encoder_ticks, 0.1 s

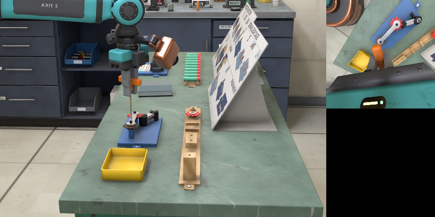R joints -13 -4 99 0 84 48, 609 126 153, 0 1 -100, 57 82 1, 16. Camera 786 -1182 556, -6 94 -33, 100 6 -1
1902,2008,3175,2051,3006,2590,16

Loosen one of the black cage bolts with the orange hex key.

1901,2007,3176,2050,3004,2949,0
